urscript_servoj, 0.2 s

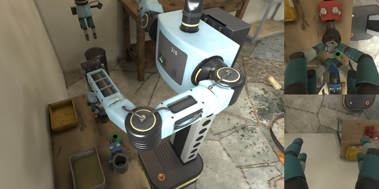R joints 19 121 -7 114 -58 91 107, 352 -408 334, 0 0 -100, 0 100 0, 112, tips 19 -66 131, 19 66 131, -19 66 131, -19 -66 131. L joints 85 11 -89 94 -95 91 -103, 412 -39 155, 0 1 -100, -100 10 0, 22, tips 19 19 130, 19 -20 131, -19 -5 131, -19 6 132. Torso joints 731. Base. Camera 457 494 778, -28 -63 -72, -91 41 0
servoj([0.3283, 2.1037, -0.1151, 1.9924, -1.0100, 1.5809, 1.8744]) # right
rq_move(0) # right
set_thumb([0.019, -0.066, 0.131]) # right
set_index([0.019, 0.066, 0.131]) # right
set_middle([-0.019, 0.066, 0.131]) # right
set_ring([-0.019, -0.066, 0.131]) # right
servoj([1.4774, 0.1910, -1.5457, 1.6367, -1.6647, 1.5877, -1.7945]) # left
rq_move(204) # left
set_thumb([0.019, 0.019, 0.130]) # left
set_index([0.019, -0.020, 0.131]) # left
set_middle([-0.019, -0.005, 0.131]) # left
set_ring([-0.019, 0.006, 0.132]) # left
set_torso([0.731])
set_base([0.000, 0.000, 0.0000])

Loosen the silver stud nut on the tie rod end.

servoj([0.3305, 2.1034, -0.1173, 1.9924, -1.0103, 1.5811, 1.8734]) # right
servoj([1.4707, 0.1875, -1.5390, 1.6509, -1.6681, 1.5968, -1.4809]) # left
rq_move(244) # left
set_thumb([0.019, 0.009, 0.127]) # left
set_index([0.019, -0.003, 0.125]) # left
set_middle([-0.019, 0.012, 0.122]) # left
set_ring([-0.019, -0.012, 0.123]) # left
set_base([0.000, 0.000, 0.0001])
